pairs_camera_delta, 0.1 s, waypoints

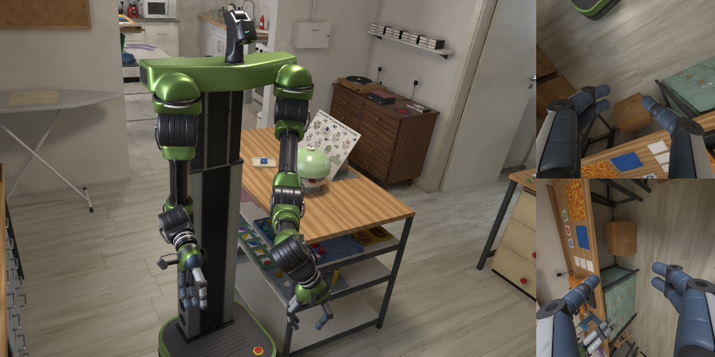R -185 322 1115, 18 97 -14, -50 21 84, 72, tips 0 -45 146, 12 44 147, -12 44 147. L 106 390 1157, -8 88 46, 99 11 -4, 42, tips 0 30 146, 12 -29 147, -12 -29 147. Base. Camera 1093, 9 -88 -47

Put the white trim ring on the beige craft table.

R: position x=+3 y=-26 z=-14 thumb thumb_x=+0 thumb_y=+0 thumb_z=+0 index index_x=+0 index_y=+0 index_z=+0 middle middle_x=+0 middle_y=+0 middle_z=+0 | L: position x=+3 y=-27 z=-13 grip=-1 thumb thumb_x=+0 thumb_y=+0 thumb_z=+0 index index_x=+0 index_y=+0 index_z=+0 middle middle_x=+0 middle_y=+0 middle_z=+0 | base forward=+0 left=+0 turn_left=+0.0
